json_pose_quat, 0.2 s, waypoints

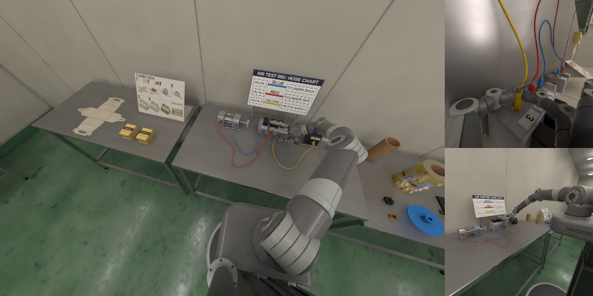R 734 -82 49, 7 76 -65, 3 64 76, 10, tips 0 -19 157, 30 124 158, 0 14 160, -30 126 156. Base. Camera 10 170 888, 55 11 -83, 19 -98 0
{"arm": {"position": [0.734, -0.082, 0.049], "rotation": [0.023, 0.030, 0.907, 0.420], "gripper": 0.010, "thumb": [0.000, -0.019, 0.157], "index": [0.030, 0.124, 0.158], "middle": [0.000, 0.014, 0.160], "ring": [-0.030, 0.126, 0.156]}, "base": [0.000, 0.000, 0.000]}

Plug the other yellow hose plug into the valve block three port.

{"arm": {"position": [0.733, -0.081, 0.048], "rotation": [0.022, 0.030, 0.907, 0.421], "gripper": 0.015, "thumb": [0.000, -0.023, 0.156], "index": [0.030, 0.124, 0.159], "middle": [0.000, 0.017, 0.159]}}
